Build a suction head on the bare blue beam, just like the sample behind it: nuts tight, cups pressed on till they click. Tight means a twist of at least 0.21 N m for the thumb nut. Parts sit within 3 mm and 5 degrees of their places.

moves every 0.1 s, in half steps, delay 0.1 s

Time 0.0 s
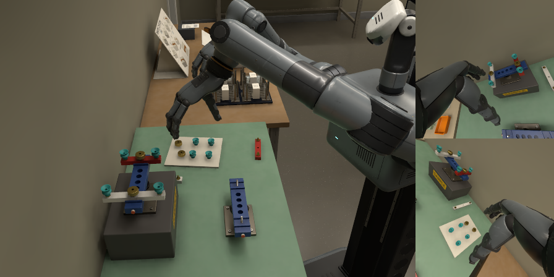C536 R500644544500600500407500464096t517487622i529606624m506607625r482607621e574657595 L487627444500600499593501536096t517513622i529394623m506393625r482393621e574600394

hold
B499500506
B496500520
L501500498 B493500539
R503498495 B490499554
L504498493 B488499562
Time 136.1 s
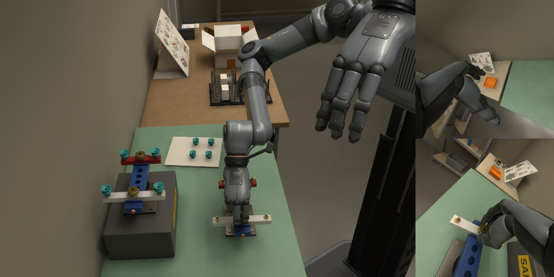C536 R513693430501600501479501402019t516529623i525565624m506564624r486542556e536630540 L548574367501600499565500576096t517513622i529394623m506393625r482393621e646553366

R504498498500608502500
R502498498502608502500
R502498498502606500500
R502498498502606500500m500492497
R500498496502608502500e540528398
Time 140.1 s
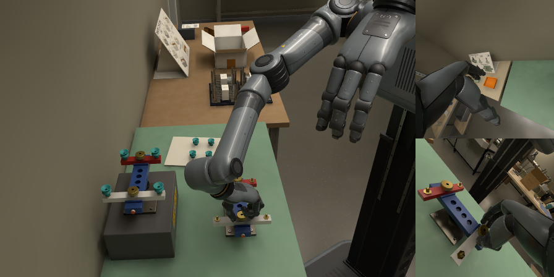C536 R513692430500600500594500533031t517523623i526570624m506570624r487540567e538617487 L548574367501600499565500576096t517513622i529394623m506393625r482393621e646553366

Ri500501500
R500500502t500505500i500497500m500496500
R500500504500502500500
hold
R500498502500502498500t500499500i500497500m500496500
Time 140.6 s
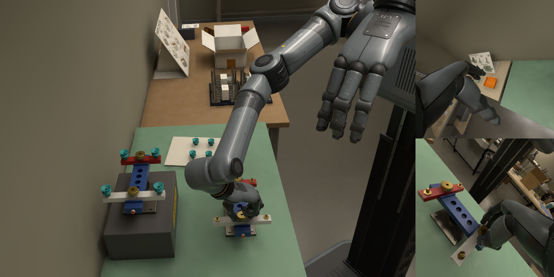C536 R513692430500600500595500532026t516525623i525569624m506567624r487540567e538617487 L548574367500600499565500576096t517513622i529394623m506393625r482393621e646553366

R500500502500504500500i500497501
R502500500500512500500e491494509
R502500500500542500500t501502500i500501500m500499500
R500498500502576500500t501512497i500497498m500496498r500500499
R499500504502592500500t502521494i499492497m500492496r500500497
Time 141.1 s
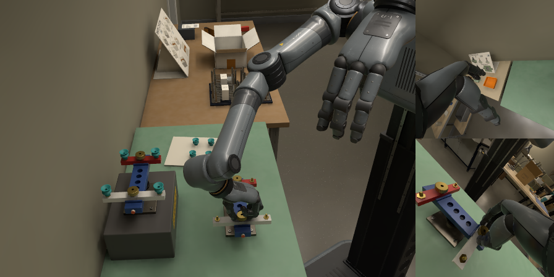C536 R514692430500600500598500518024t516524624i525565625m506564624r487540567e535617491 L548574366500600499565500576096t517513622i529394623m506393625r482393621e646553366

R500498504500596498500t503526491i499489496m500489495
R502498504498596498500t504524492i499490497r500500497e480512615
R504498503500596500500t504523493m500488496r500500497
R504498501500596500500t504522493r500500497
R504498501500596500500t504521494m500489496r500500497
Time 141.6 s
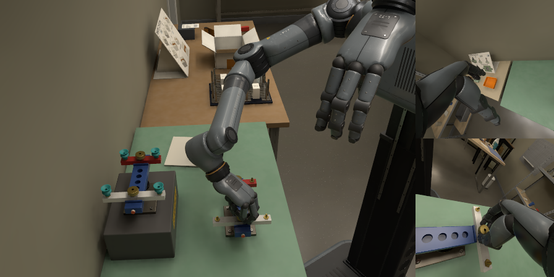C536 R513693430500600501576501436018t515529623i525564624m506564624r487540563e529621520 L548574367501600499565500576096t517513622i529394623m506393625r482393621e646553366

R504498503500592498500t504519494i499492498m500490496r500500497
R504498501498584498500t503516495i499493498m500491496e516516563
R506498501498558500500t503514496m500492497r500501498
R506498501498526500500r500501498
R504498501t503513497
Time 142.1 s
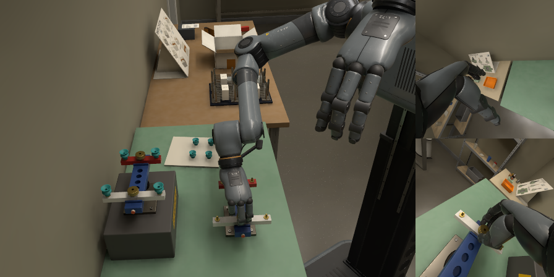C536 R513693430500600500510500401019t516529623i525565624m506564624r487541559e531623538 L548574367501600499565500576096t517513622i529394623m506393625r482393621e646553366

Ri499493499r500501499
R504498501500500500500i499493498
R504498501502524500500t504523492i499489496m500487494r500501500
R504498501502560500500t505527489i499486495m500485493e528546519
R504498500500580500500t505529489i499485495m500483493
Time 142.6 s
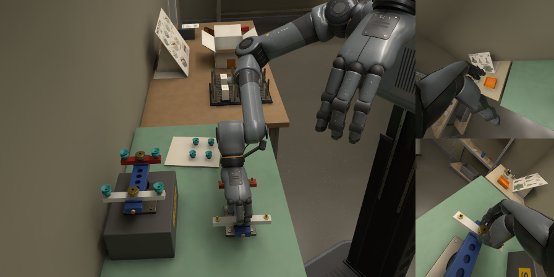C536 R513693430500600501501501400019t516529623i525564624m506564624r487542557e532625539 L548574366501600499565500576096t517513622i529394623m506393625r482393621e646553366

R504498500500586500500r500501499
R504498498500586500500
R502498498500586502500i499484495
R502498498500574502500
R502498498500560500500
